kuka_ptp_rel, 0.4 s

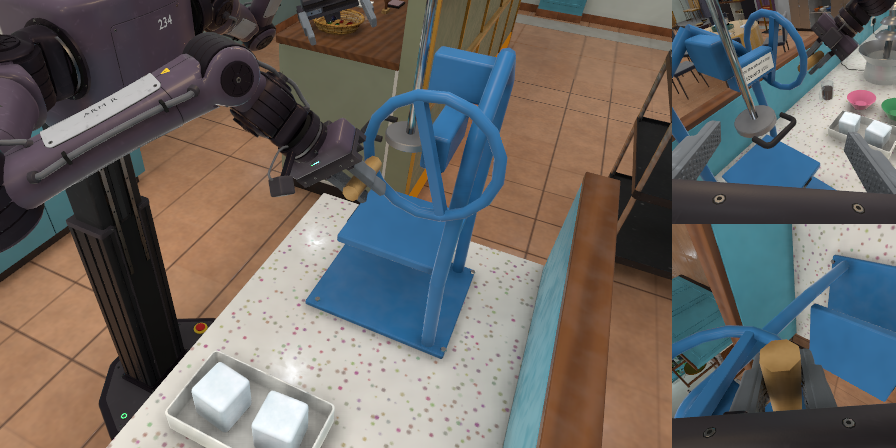R joints 89 47 -72 111 -65 -17 49, 578 -70 425, 61 40 -69, -75 0 -66, 26. L joints -22 56 71 143 -68 28 -104, 381 242 534, 65 -69 -31, -76 -60 -25, 110. Torso joints 888. Camera 777 -648 871, -30 70 -65, 90 43 5

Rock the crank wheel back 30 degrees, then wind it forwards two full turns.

R: PTP_REL {A1 -5.53, A2 -5.51, A3 -1.43, A4 -14.04, A5 6.78, A6 -0.24, A7 -11.62}
R: GRIP(21.9)
L: PTP_REL {A1 -0.23, A2 -0.15, A3 -0.42, A4 -0.08, A5 0.18, A6 -0.30, A7 -0.44}
SET_torso({t1 1.9})
